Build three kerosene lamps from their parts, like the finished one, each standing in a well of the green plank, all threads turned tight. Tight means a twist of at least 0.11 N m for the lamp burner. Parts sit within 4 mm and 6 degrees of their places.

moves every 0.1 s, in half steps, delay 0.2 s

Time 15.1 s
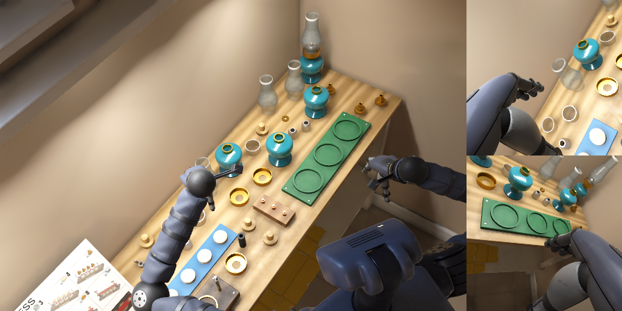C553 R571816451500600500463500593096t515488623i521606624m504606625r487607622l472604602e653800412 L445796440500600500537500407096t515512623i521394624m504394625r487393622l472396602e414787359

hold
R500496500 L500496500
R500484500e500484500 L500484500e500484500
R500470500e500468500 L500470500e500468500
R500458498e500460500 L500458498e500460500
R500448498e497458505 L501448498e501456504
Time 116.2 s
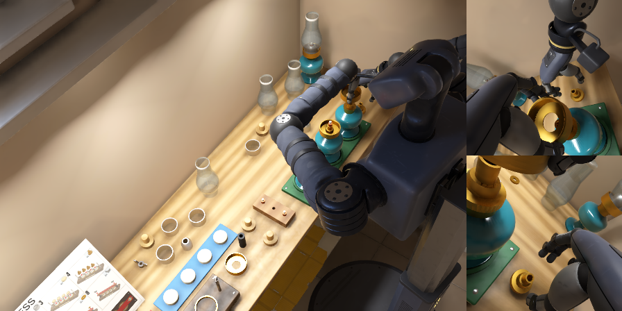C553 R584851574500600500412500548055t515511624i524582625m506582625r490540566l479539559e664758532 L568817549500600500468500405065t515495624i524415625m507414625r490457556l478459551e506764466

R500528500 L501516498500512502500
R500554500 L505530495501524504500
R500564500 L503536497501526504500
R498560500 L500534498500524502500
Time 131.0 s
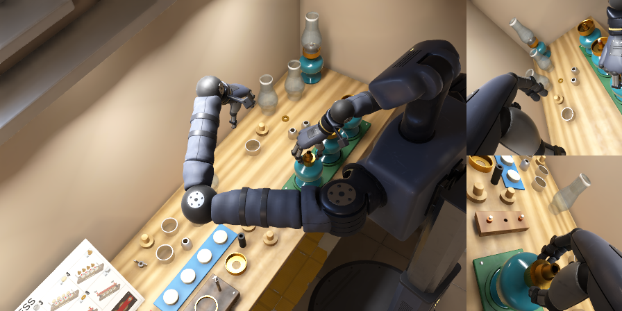C553 R525835493501600500400501499037t516521624i523573625m506573625r490542556l478542551e621796531 L474775495500600500449500414080t515501624i524407625m507406625r490459566l479461560e451748400

R500504502502600500500
R500504502501598498500
R500504500500574498500
R502504500500534500500
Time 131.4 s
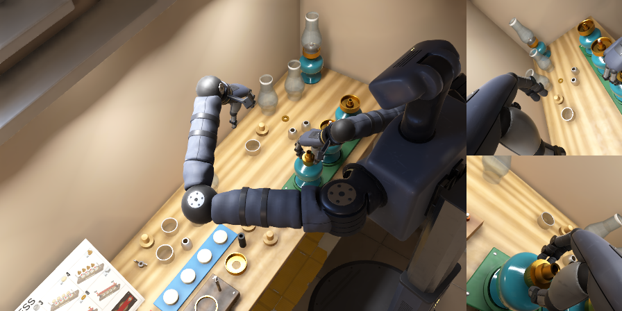C553 R525834493499600500426500568037t516521624i523573625m506573625r490542556l478542551e613811516 L474775495500600500449500414080t515501624i524407625m507406625r490459566l479461560e451748401

hold
hold
R504502501t499515497m501492498r500501500
Rt499507499i500496500m500496499
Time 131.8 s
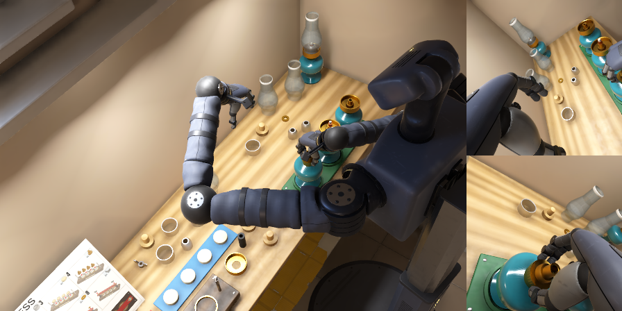C553 R525835493499600500445500583037t516521624i523573625m506573625r490542556l478542551e607816507 L474775495500600500449500414080t515501624i524407625m507406625r490459566l479461560e451748401

R500500500t500499500i500501500m499500500r500499500
R502498500t500498500i500502500m499502500r500499500
R502498501500494500500t500497500i500503500m500503500
R502498501500458500500t500497500i500504500m500504500e526478541
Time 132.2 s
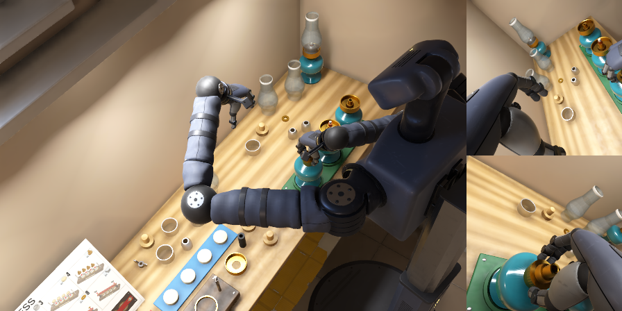C553 R525834493500600500445500583039t516519624i524574625m505574625r490542556l478542551e606816507 L474775495500600500449500414080t515501624i524407625m507406625r490459566l479461560e451748401

R500498500500422500500t500495500i500504500m500505500r500499502l500499502
R500500500500406500500t499496500m501503500r500499504l500499503
R502500500500402500500m501502500l501498506
R502498500498400500500r500500506l500500504e542426574
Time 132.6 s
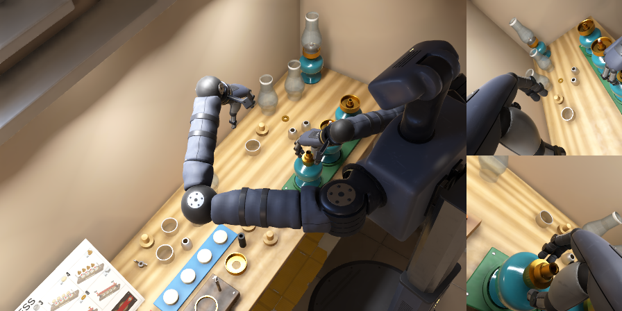C553 R525834493500600500417500555048t516515624i524579625m505579625r490541557l478541552e612811515 L474775495500600500449500414080t515501624i524407625m507406625r490459566l479461560e451749401

R500498500498400500500l500500502
R498498500498402500500r500500504l500500502
R500498500498402500500
R500498502498402500500r500500502
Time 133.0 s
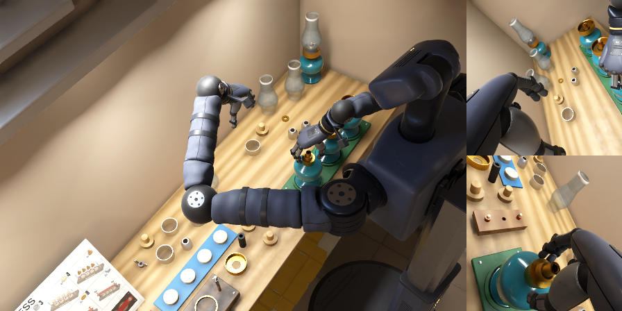C553 R526834493501600501401501483051t515514624i524579625m506580625r490540564l478540556e621797530 L474775495500600500449500414080t515501624i524407625m507406625r490459566l479461560e451749401

R498500500498404500500l500500501
R498498499498402500500l500500501
R498498499498402500500
R498500500498402500500
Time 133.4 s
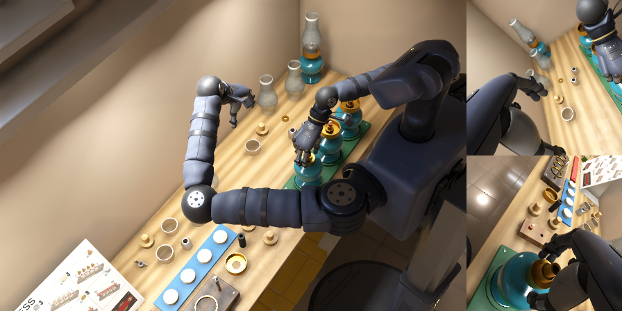C553 R526834493501600501439501421051t515514624i524579625m506580625r490540566l478540558e614785538 L474775495500600500449500414080t515501624i524407625m507406625r490459566l479461560e451749401

R500500500498402500500l501500501
R500498500500402500500
R500498500502402500500l501499501
R500500498502402500500
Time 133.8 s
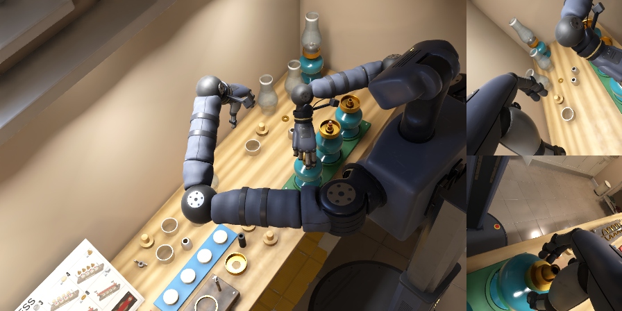C553 R525834493500600500509500400051t515514624i524579625m506580625r490540566l479540559e597783537 L474775495500600500449500414080t515501624i524407625m507406625r490459566l479461560e451749401

R500500498500410500500
R500500500500446500500
R500500502502482500500
hold
